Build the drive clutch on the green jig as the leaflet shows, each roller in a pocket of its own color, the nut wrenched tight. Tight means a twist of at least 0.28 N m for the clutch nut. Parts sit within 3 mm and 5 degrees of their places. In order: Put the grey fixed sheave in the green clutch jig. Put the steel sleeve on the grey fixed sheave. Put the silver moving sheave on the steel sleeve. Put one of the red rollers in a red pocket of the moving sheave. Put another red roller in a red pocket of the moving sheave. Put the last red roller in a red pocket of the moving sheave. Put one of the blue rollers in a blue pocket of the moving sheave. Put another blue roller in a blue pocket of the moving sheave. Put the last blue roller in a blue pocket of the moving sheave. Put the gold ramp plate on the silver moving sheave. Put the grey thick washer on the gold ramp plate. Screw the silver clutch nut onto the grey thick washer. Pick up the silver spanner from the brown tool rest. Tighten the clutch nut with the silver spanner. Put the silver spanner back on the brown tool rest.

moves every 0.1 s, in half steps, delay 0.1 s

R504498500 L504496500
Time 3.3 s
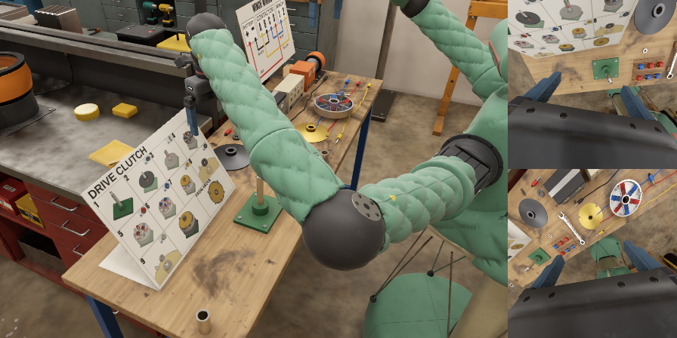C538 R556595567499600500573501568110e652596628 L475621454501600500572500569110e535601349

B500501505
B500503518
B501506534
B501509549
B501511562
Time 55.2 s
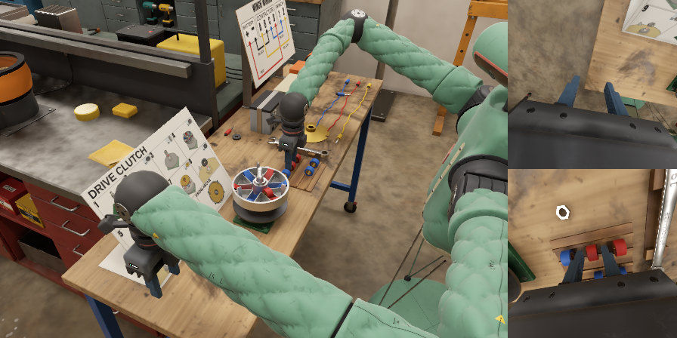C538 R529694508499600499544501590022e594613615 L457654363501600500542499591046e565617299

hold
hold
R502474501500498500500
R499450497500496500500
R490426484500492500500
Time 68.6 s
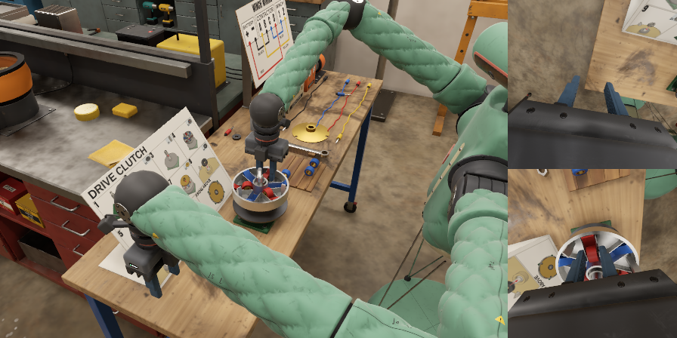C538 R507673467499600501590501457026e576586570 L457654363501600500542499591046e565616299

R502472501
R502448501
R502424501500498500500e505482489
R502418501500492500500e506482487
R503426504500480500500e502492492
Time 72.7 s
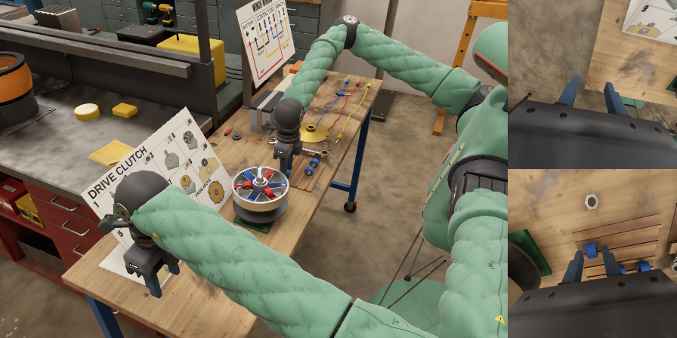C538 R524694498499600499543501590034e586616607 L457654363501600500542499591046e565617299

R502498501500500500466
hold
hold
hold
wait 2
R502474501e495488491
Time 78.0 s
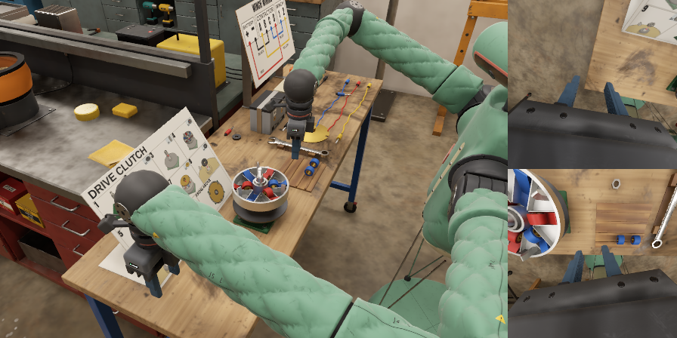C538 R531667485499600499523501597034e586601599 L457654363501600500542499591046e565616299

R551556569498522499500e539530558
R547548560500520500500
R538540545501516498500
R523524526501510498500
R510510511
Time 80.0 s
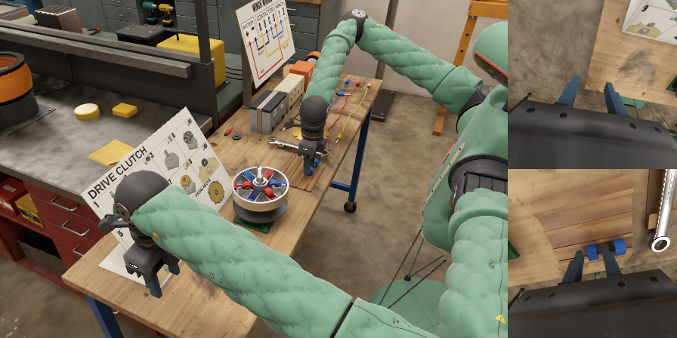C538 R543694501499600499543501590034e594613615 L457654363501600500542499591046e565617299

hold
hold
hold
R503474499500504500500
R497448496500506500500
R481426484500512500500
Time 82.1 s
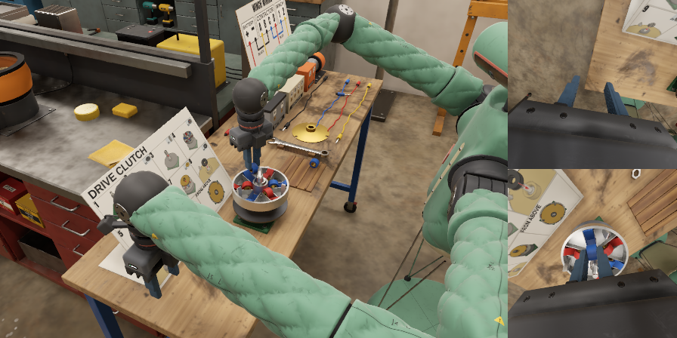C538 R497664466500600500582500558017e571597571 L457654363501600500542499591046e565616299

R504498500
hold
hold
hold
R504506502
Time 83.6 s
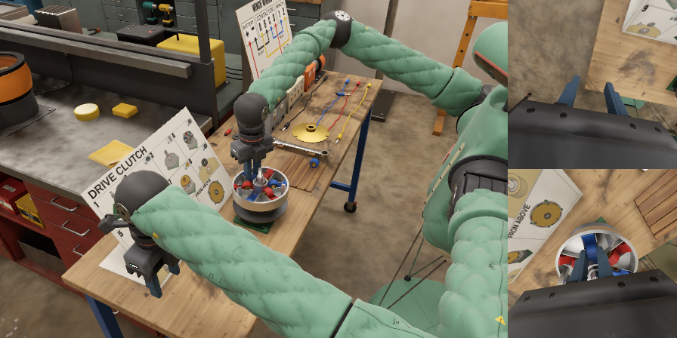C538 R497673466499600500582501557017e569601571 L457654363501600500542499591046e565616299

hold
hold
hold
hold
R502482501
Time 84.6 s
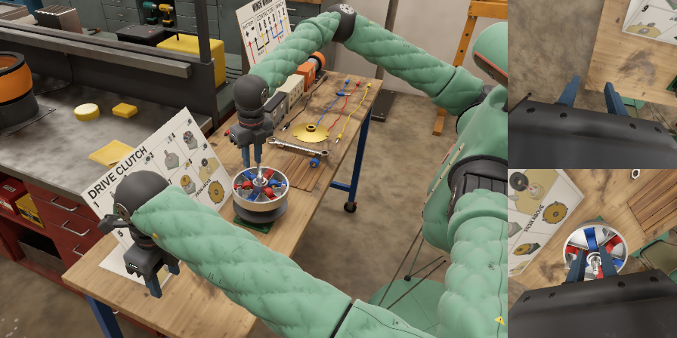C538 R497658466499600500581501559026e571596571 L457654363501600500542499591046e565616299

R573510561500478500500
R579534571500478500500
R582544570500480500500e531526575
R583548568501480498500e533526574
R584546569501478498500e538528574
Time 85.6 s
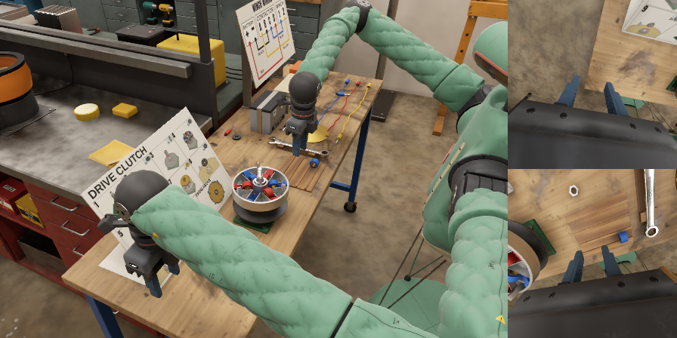C538 R536675500498600499554501584034e594602609 L457654363501600500542499591046e565616299

R568532562501484498500e547532558
R556528549500486500500e540528546
R540520532500490500500e525522527
R518506513
hold
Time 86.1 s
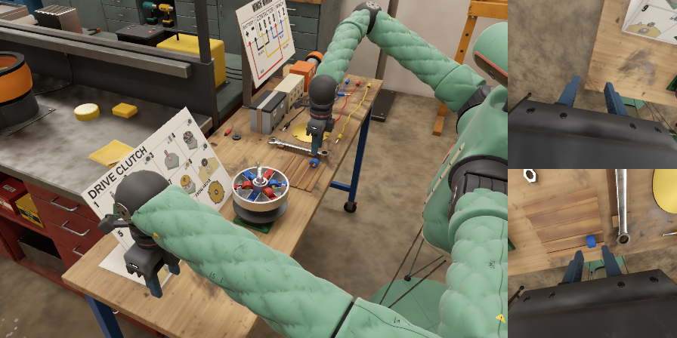C538 R550682512498600499543501590034e607609624 L457653363501600500542499591046e565617299

R502498501
hold
R502506501
R502520496
R500532496
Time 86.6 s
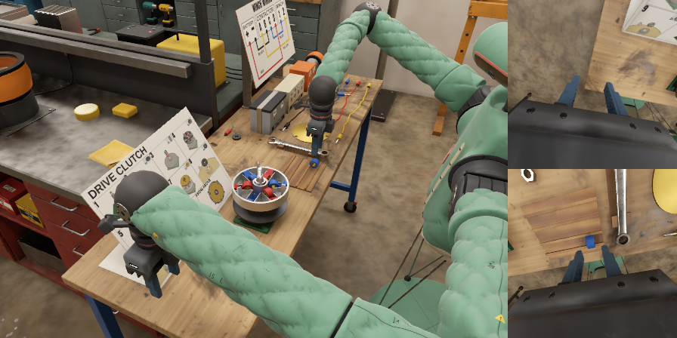C538 R550684512499600499543501590034e607609624 L457654363501600500542499591046e565617299

R500540496
R501540498
R503534499e483518494
R502520501500500500500
hold
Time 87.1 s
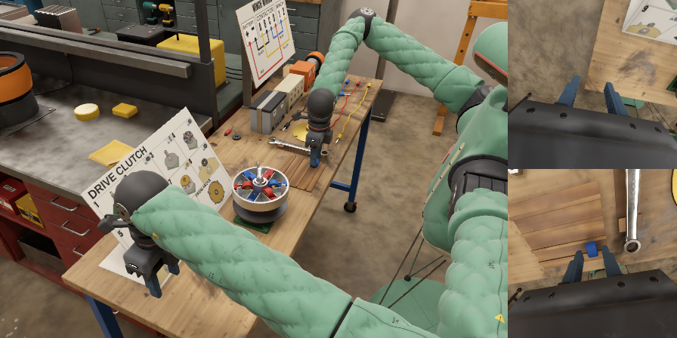C538 R549693512499600499543501590034e604614624 L457654363501600500542499591046e565617299

hold
hold
R504498502500500500466
hold
R503498499
hold
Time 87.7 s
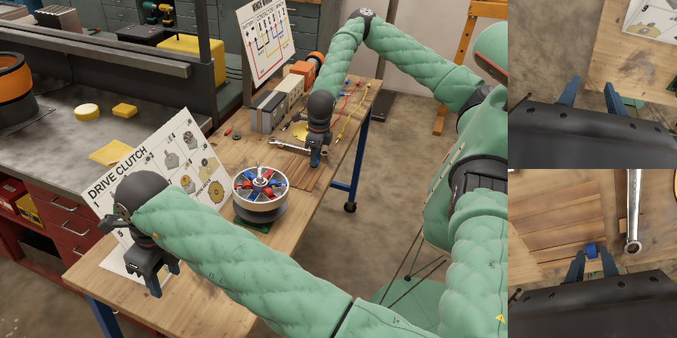C538 R549694512499600500543501590019e604614624 L457654363501600500542499591046e565617299

hold
hold
R504496502
hold
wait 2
R501476498500506500500
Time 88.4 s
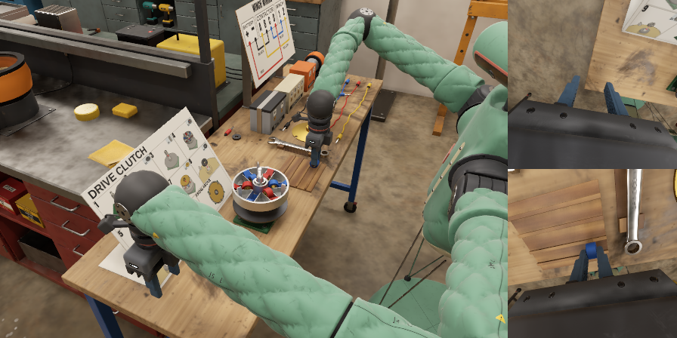C538 R550694512499600500543501590017e604614624 L457654363501600500542499591046e565617299

R495456491500514500500
R480442473500524500500
R467444453500530500500e460464450
R452442439499534502500e449460436
R447446435499536502500e444464431
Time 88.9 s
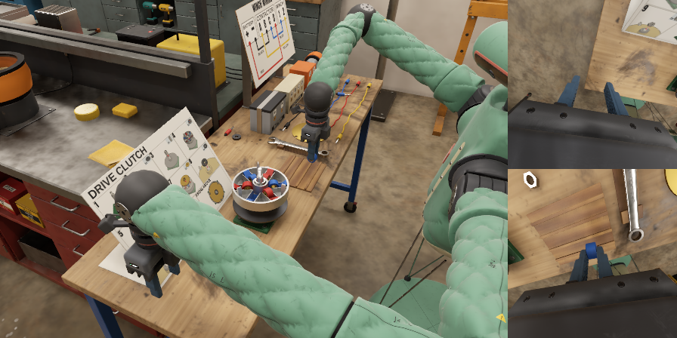C538 R545684506500600500556500583017e600608618 L457653363501600500542500591046e565617299

R446444432500538500500e444466427
R446444432500536500500e448466424
R445442429499536502500e450466420
R445440429499538502500e452466419
R448442433499536502500e457470419
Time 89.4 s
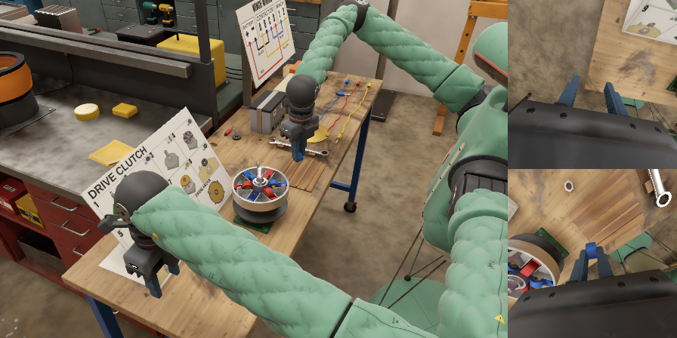C538 R530670488500600500580500560017e588597600 L457654363501600500542500591046e565616299

R447442435499536502500e460470417
R446442436499536502500
R447444439499536502500
R446446436499538502500
R447446435500538500500
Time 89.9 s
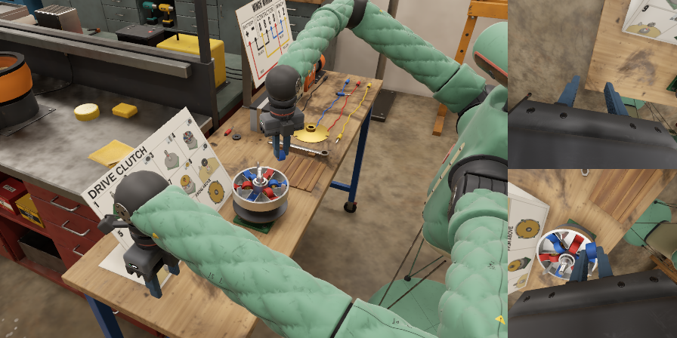C538 R516656471499600500595501531017e581588580 L457654363501600500542500591046e565616299

R449452436500536500500e468480405
R452460437499536502500
R460476445501536503500
R467498458501536503500
R476522471499536502500
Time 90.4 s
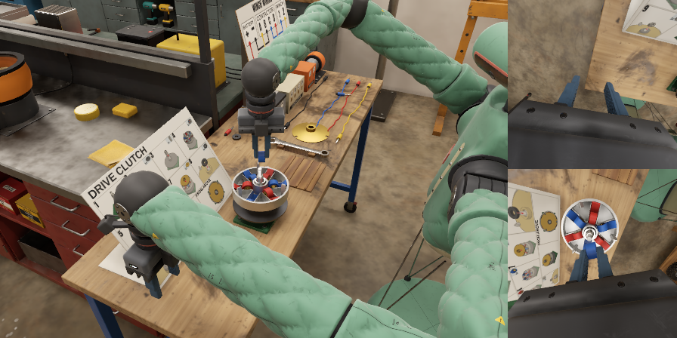C538 R502646454500600501600500498017e575581560 L457654363501600500542499591046e565616299

R483544481499536502500
R492566489500534500500
R499578497500534500500e479526479
R504572500499528502500
R504550500499520502500
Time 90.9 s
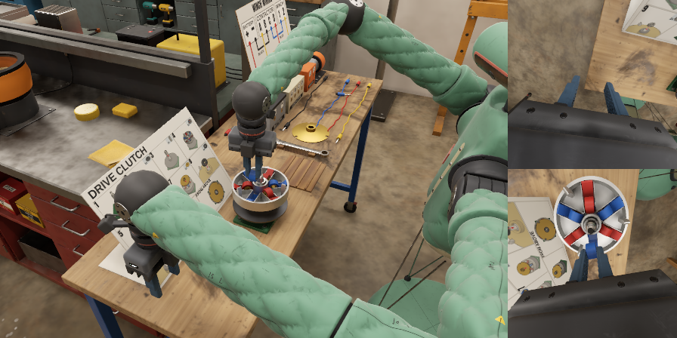C538 R498660450500600501594501466017e571584552 L457654363501600500542500591046e565616300

R504526500500510500500
R502506501500504500500
R502496501
hold
R504498502
R504502500
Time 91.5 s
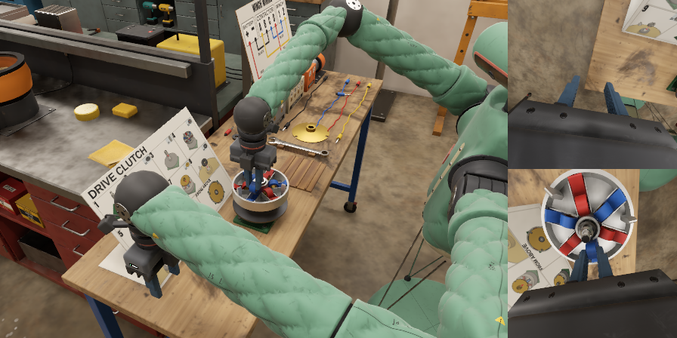C538 R498667450499600501591501458017e570585552 L457654363501600500542499591046e565616299

R504508500
R503516499
R502520501
R504522502
R504518502
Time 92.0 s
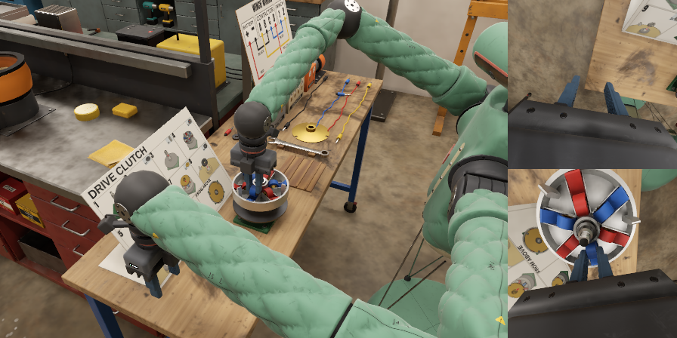C538 R498670449499600501591501458017e569587552 L457654363501600500542499591046e565616299

R504510502
hold
hold
R504500502500502500515
R504500502500502500509
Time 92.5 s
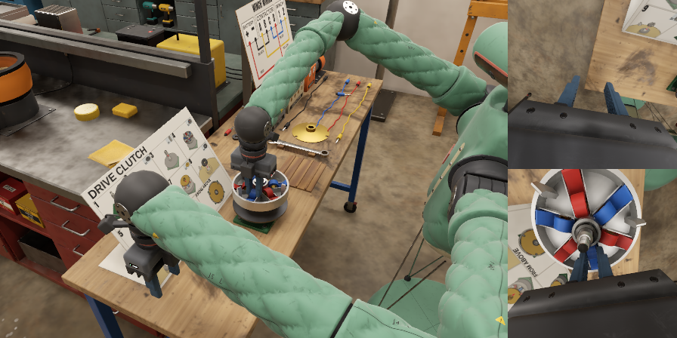C538 R498673449499600501591501458017e569588552 L457654363501600500542499591046e565616299

R503500499500500500500
R503498499
R504492502
R504470502
R505444503
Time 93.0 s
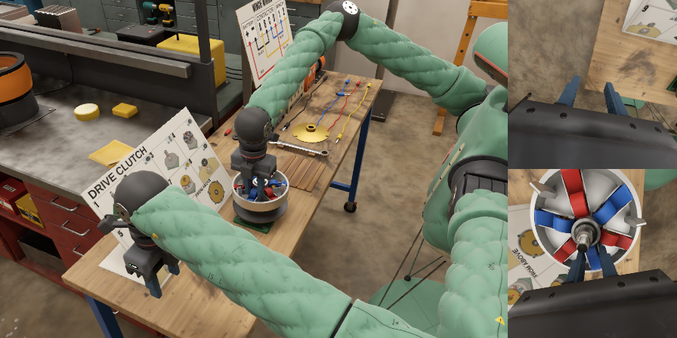C538 R498673449499600501590501457026e569588552 L457654363501600500542499591046e565616299

R507416508e512474493
R512402517500500500532e520466501
R524428547e526476530
R535472579e527492564
R541504600e528504580
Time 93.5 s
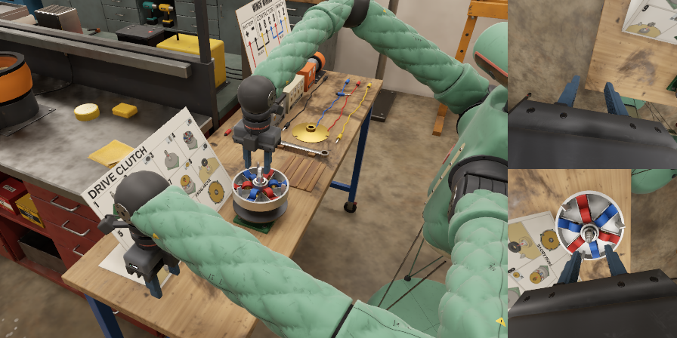C538 R501655456499600501590501457055e575580556 L457654363501600500542499591046e565616300

R546516604e531508584
R548524599e532512582
R551524598e534512581
R550522595e536514577
R550524599e542518580
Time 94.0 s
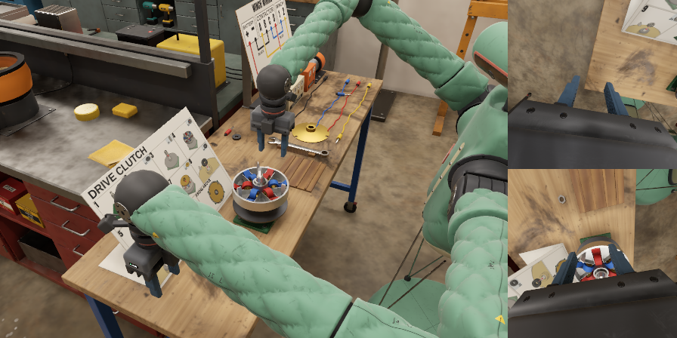C538 R513661482499600501590501457058e586579580 L457654363501600500542499591046e565616299

R549522601e544518579
R549522601e547520578
R550524599e549522574
R548526599e550524571
R546522598e553524570
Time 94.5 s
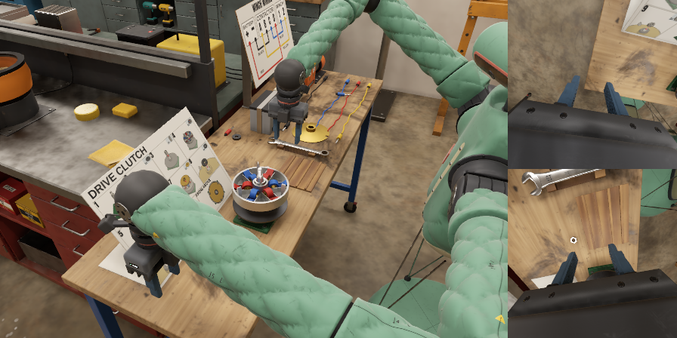C538 R525668508499600501590501457058e601582603 L457654363501600500542499591046e565617299

R548522599e557526570
R549522601e563530568
R550524599e565530564
R550524599e567532563
R549524597e567532559
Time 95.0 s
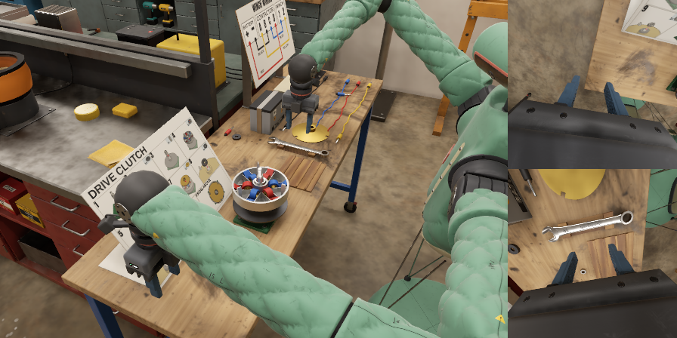C538 R537674534499600501590501457058e620588622 L457654363501600500542499591046e565617299

R548524599e569536555
R545524597e569536551
R546524598e571538550
R544524592e568538544
R537518575e557532534
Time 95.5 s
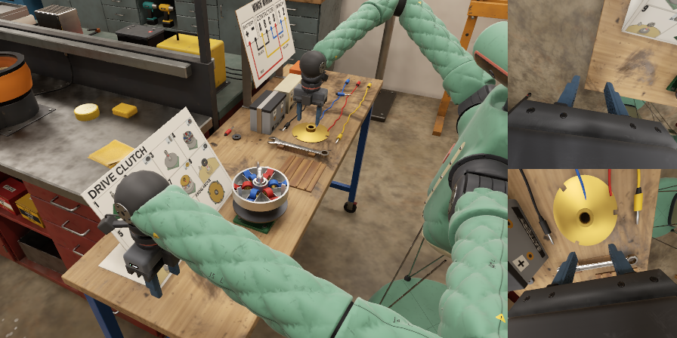C538 R548681559499600501590501457058e641597637 L457654363501600500542499591046e565617299

R527512555e539524521
R516504532e517512510
hold
hold
hold
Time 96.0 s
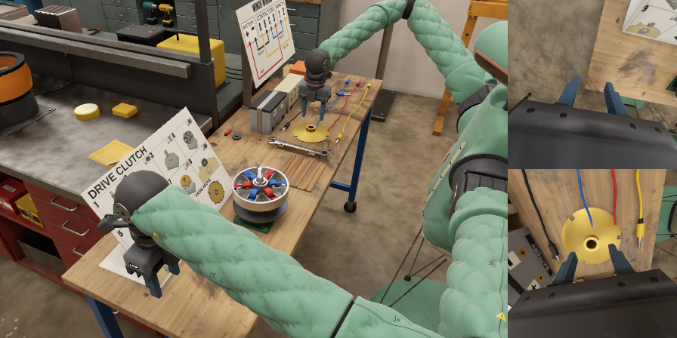C538 R552684569499600501590501457058e652601643 L457654363501600500542499591046e565617299

R500514500
R500532500
R500544500
R500546500
R502540501e479516499
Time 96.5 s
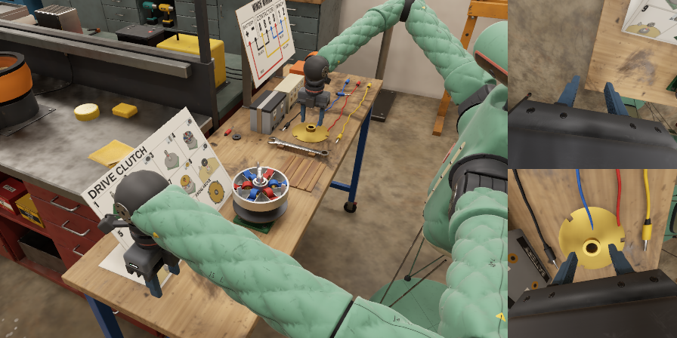C538 R552691568500600501590501457058e650604644 L457654363501600500542499591046e565617299

R502532501e481510498
R502516501
hold
hold
R504498500500500500460
R502498501500500500460
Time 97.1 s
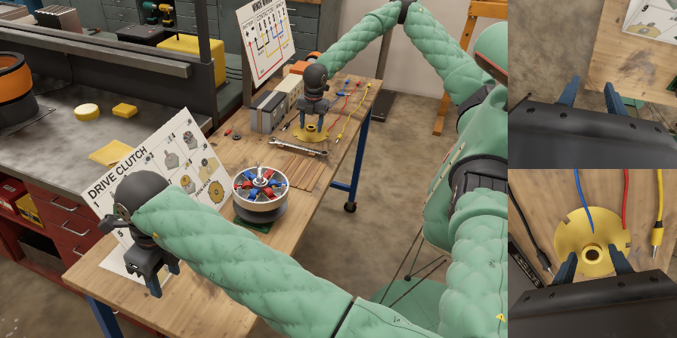C538 R552697568500600501590501457058e648606644 L457654363501600500542499591046e565617299

R502498501500500500460
R502498501499500502460
R502496501499500502465
hold
hold
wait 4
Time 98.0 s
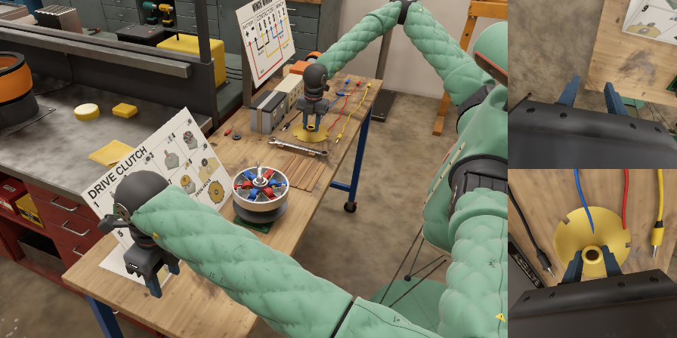C538 R552697568499600501590501457035e648606644 L457654363501600500542499591046e565617299

R502472501
R500446496
R492424476e483464481
R482418454500498500500e461456470
R469424430e436454458
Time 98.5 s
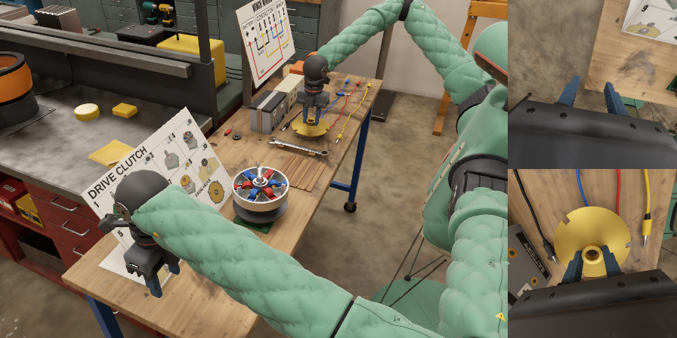C538 R550686565499600501590501457035e649603643 L457653363501600500542500591046e565617299

R464440418500498500500e421460453
R461450410500498500500e415462446
R462450408e417462442
R464450405499498502500e417464438
R462448404499496502500e416466435
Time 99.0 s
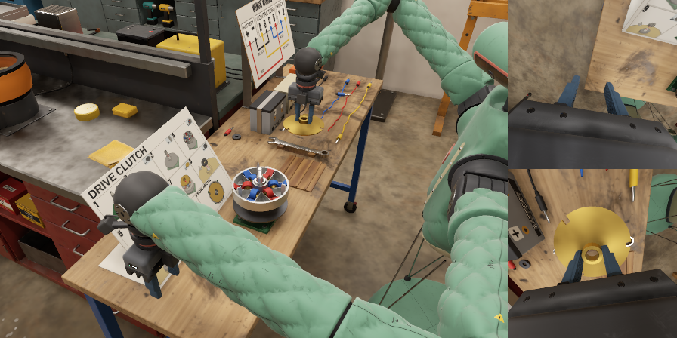C538 R540672543500600501591501459035e632591631 L457654363501600500542499591046e565617299

R461452406e419470432
R460454408e421474429
R460454408500498500500e422476427
R462454408e426478427
R460450408499498502500e429478422
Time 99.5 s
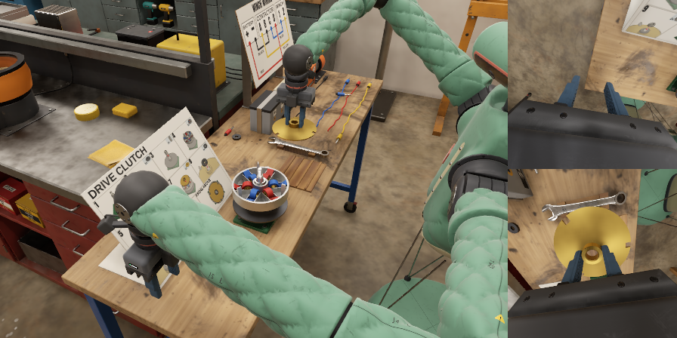C538 R529661518500600501592500461035e614582614 L457654363501600500542500591046e565617299

R461450410499498502500e433482421
R458456411e432486419
R456464408500498500500e429492413
R456474406e430498411
R459482405499498502500e431502412
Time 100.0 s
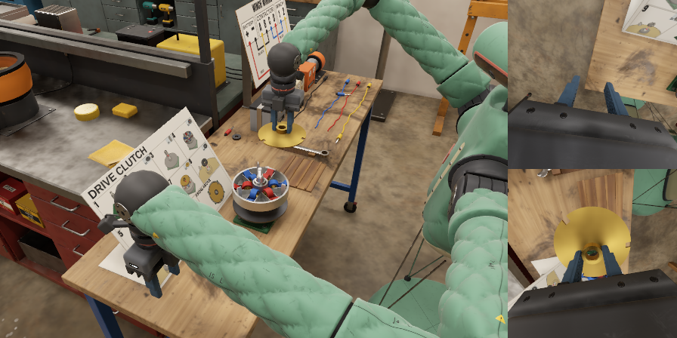C538 R518651493500600501593500462035e598576594 L457654363501600500542500591046e565616299

R461490406499498502500e432506410
R461498406499498502500e433512408
R461502406e435520404
R460502408500498500500e438522404
R467502424e449522418
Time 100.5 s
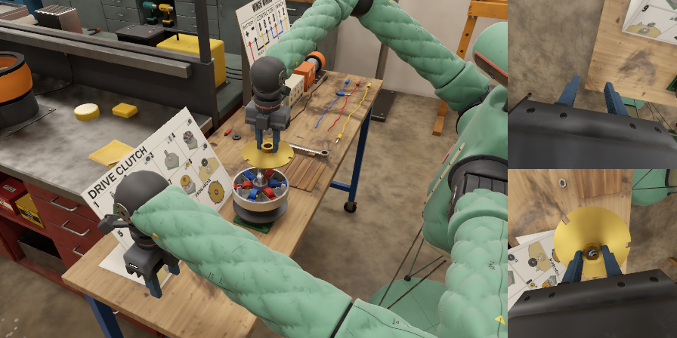C538 R506651468500600501593501464035e584576572 L457654363501600500542500591046e565616299

R478502445499498502500e461520437
R490498471
hold
hold
hold
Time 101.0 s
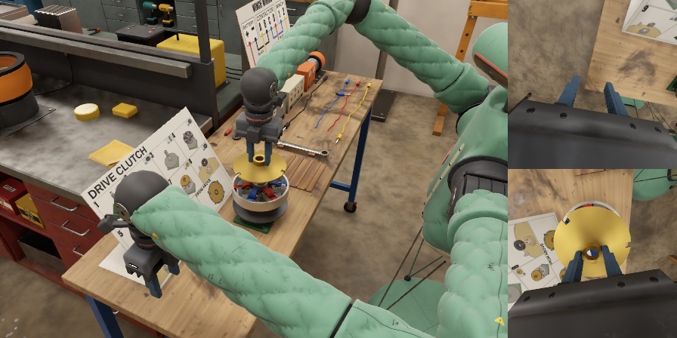C538 R502652458499600501594501465035e578578560 L457654363501600500542500591046e565616300

R502514501
R500534500
R501540503
R503534504
R505528503500502500500
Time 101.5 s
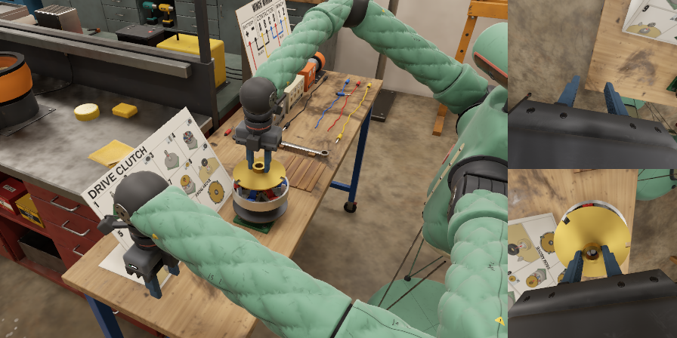C538 R501659458499600501594501465035e576581560 L457654363501600500542499591046e565616299

R505524503
R504520502
R503520499
R502512501
hold
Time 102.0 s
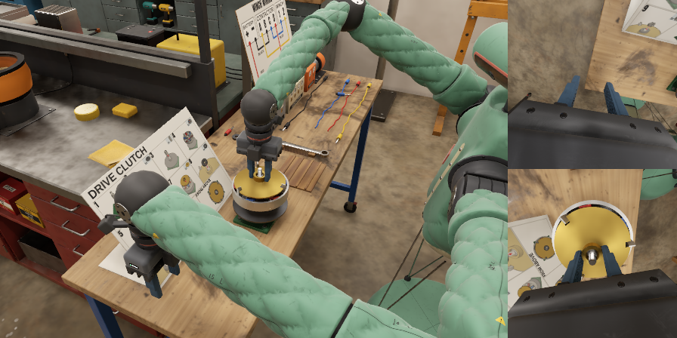C538 R502667458500600501593501464034e574584560 L457654363501600500542499591046e565616299

hold
R504498502500498500518
hold
R502498501
R502498501
R502494501
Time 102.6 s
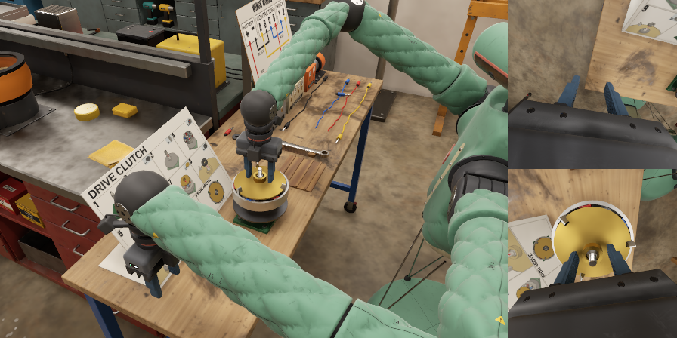C538 R502667458500600501593500465052e574584561 L457654363501600500542499591046e565616300

R504474502499498502500e497494488
R504450506499494502500e503488490
R500434522502484501500
R497436543500474500491
R488466572500470500500
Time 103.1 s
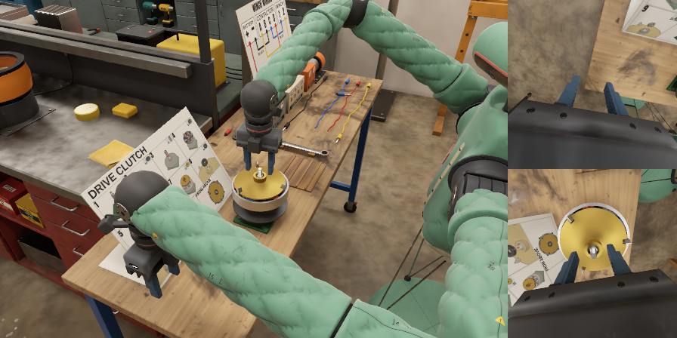C538 R502659460499600501595501470052e576581562 L457654363501600500542499591046e565616299

R484504594500470500500
R482530602500470500500
R484534599500472500500e503544559
R485532595500474500500e504540553
R486530598500474500500e505542554
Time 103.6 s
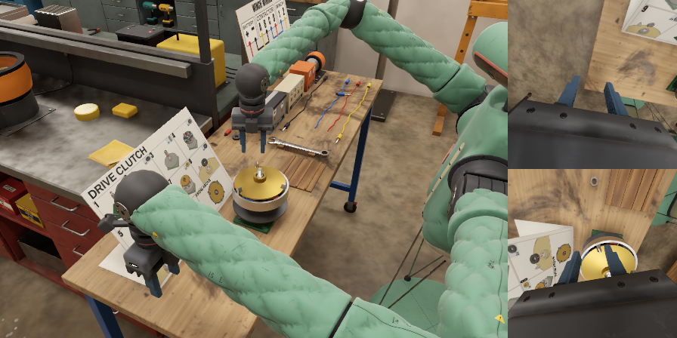C538 R497660482499600500600501496043e580588579 L457654364501600500542500591046e565616299

R486534600500474500500
R482536602500474500500
R480536601502476501500
R482532602502474501500
R485530601500474500500e511542541
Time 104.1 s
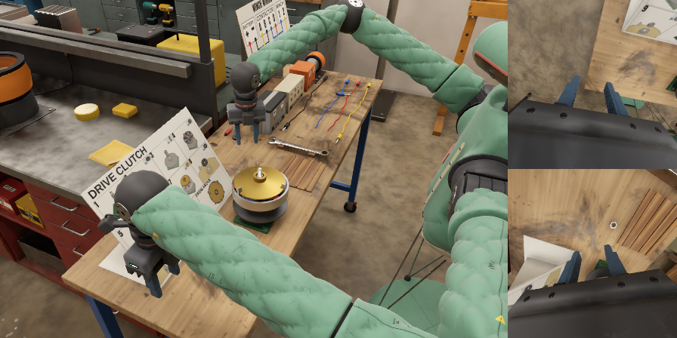C538 R492669507499600500598501519043e584598595 L457654363501600500542499591046e565616299

R486530600500474500500
R485532601500474500500
R486532600500474500500
R486532600502476501500
R485530597502476501500e509536527
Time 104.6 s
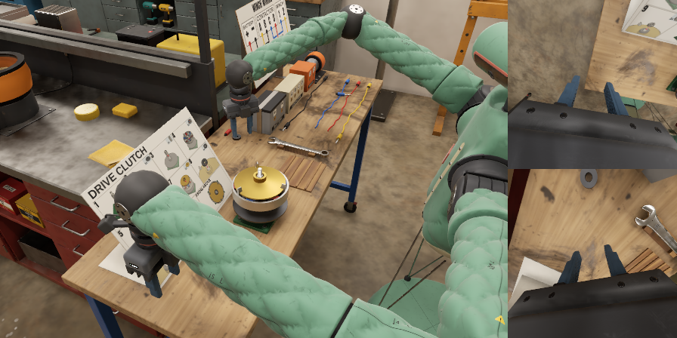C538 R487678534499600500591501542043e590608608 L457654363501600500542499591046e565617299

R483530596500474500500e507536523
R485530591500474500500
R487526574501480503500
R490518557501486503500
R494506531
